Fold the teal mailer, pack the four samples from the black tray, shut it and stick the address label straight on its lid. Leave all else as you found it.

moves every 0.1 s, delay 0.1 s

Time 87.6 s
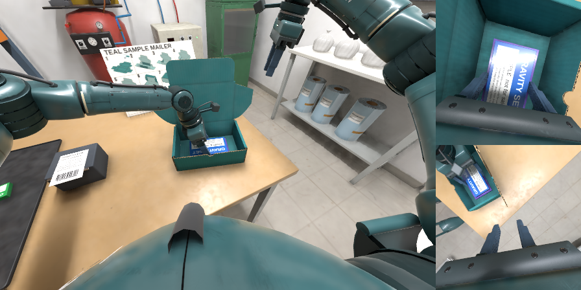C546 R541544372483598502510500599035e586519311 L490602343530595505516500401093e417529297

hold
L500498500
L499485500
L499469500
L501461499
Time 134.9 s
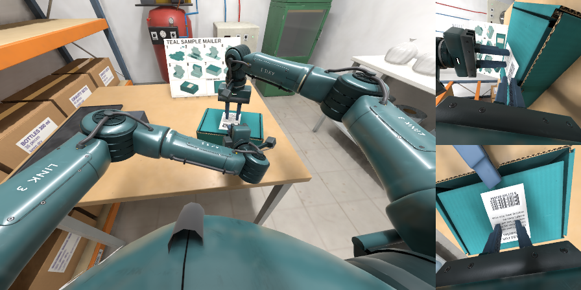C546 R515587370499600500402499518029e569537319 L509584348482529594495595470007e444547302

R502489515 L446488512478499504500e445476498
R501496521e491496502 L446485515477499504500e448475494
R501507515e486502502 L449483519478499504500e472487495
R500511506 L451481520478500504540
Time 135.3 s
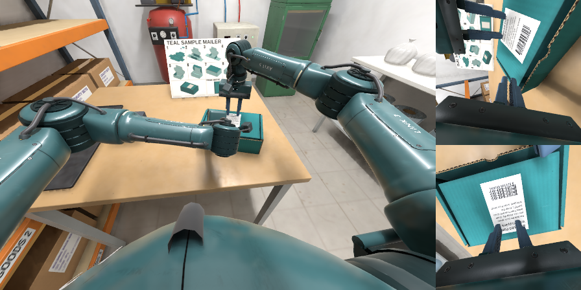C546 R516586376499600500402499518029e565536319 L488579353478555581490581442007e424539300

R499511500 L450483519478501503540e465477488
R500507499 L451483517480501503540
R500507499 L462488512483500503540
R500505498 L473493508488500502535
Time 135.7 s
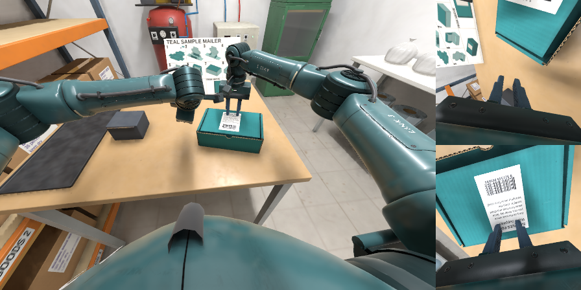C546 R516587377500600501402500518029e564536319 L467571361476575561486560421030e412530296

R499498493 L485496505494500501500
R498490486 L494499502498500500500
R496490475
R494495466
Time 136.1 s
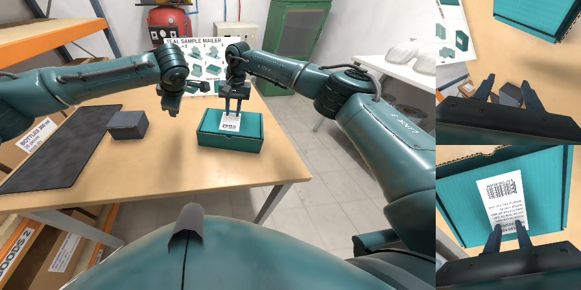C546 R515585373500600500402500518029e569535319 L462569362475580555486553416060e411530295

R494502462
R494503464
R496508477
R499512491
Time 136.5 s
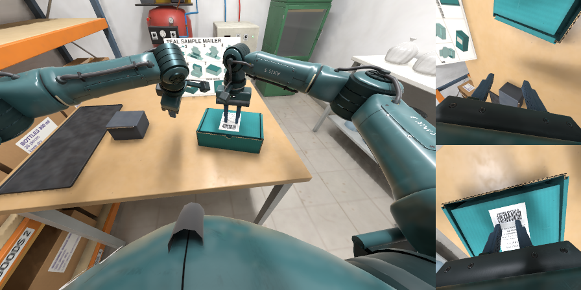C546 R513585360500600500402500518029e575536317 L462569362475580555486553416060e411530295

R500512498
R500508499
hold
R501505499
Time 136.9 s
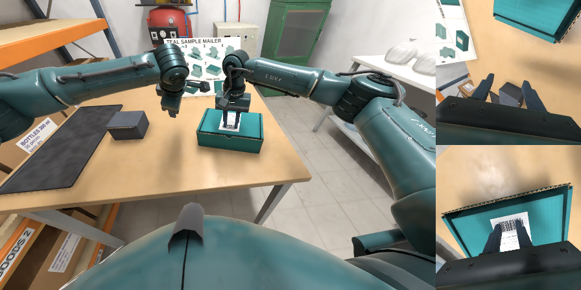C546 R513588358500600501402500518029e576538317 L462569362475580555486553416060e411530295

R501494499
R502481498499500500530
R511467497
R524463495
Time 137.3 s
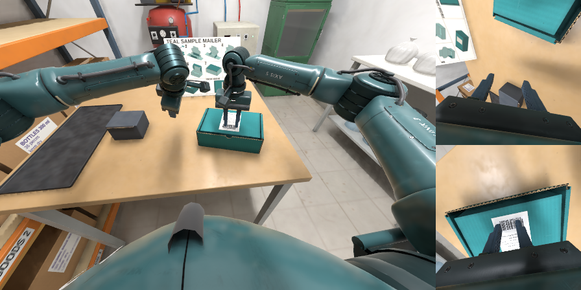C546 R513583357500600500402500518038e578534316 L462569362475580555486553416060e411530295

R536468495
R541475497
R545479497
R547481495
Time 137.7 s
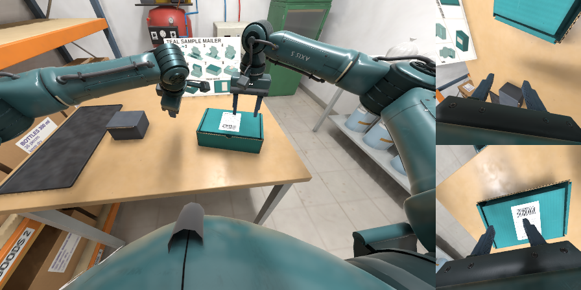C546 R529570355500600500402500518059e590530311 L462569362475580555486553416060e411530295

R547481494
R545480495
R535483496e521488484
R525489497e515487487
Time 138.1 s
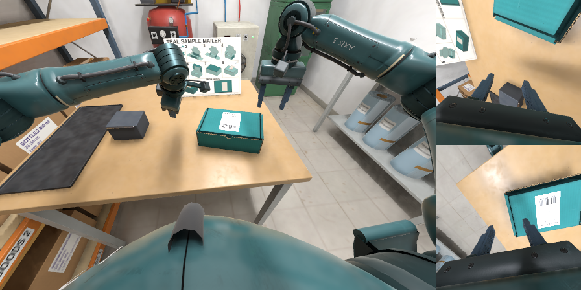C546 R546563353500600500402499518059e600529305 L462569362475580555486553416060e411530295

R514495498e507490493
hold
hold
hold
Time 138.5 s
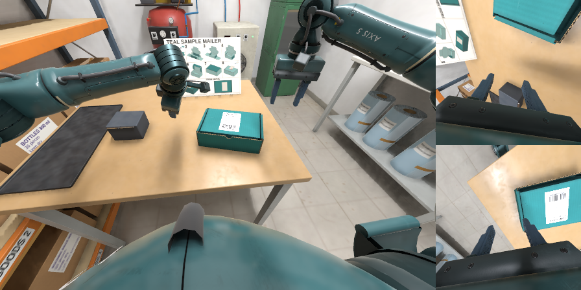C546 R553560352500600500402500518059e604525302 L462569362475580555486553416060e411530295

hold
hold
hold
hold
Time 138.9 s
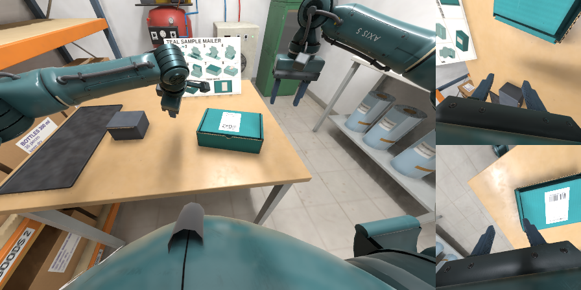C546 R553560352500600500402500518059e604525302 L462569362475580555486553416060e411530295

hold
hold
hold
hold
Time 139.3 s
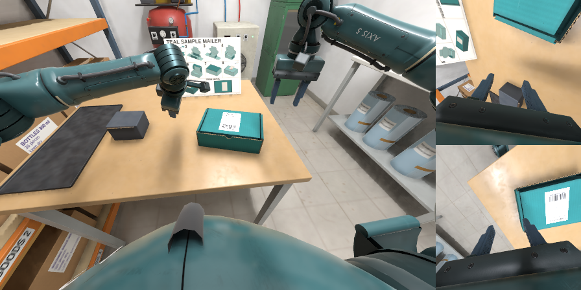C546 R553560352500600500402500518059e604525302 L462569362475580555486553416060e411530295

done
